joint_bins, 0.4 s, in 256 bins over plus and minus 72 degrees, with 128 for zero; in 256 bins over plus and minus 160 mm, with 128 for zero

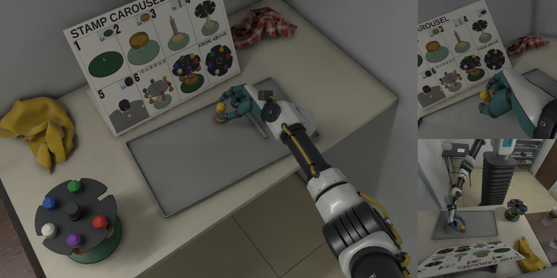R joints 22 36 57 75 -31 18, 588 -487 64, 56 59 -59, 72 -69 0, 25, tips 15 19 124, 15 74 125, 6 44 74, -10 41 66, -22 39 59. Torso joints 429. Base. Camera 166 -60 885, 39 -35 -85, -65 -76 2

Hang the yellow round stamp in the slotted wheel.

128 128 128 128 128 128 0 128 132 128 128 124 128 128 128 128 128 128 128 128 128 128 128 128 128 128
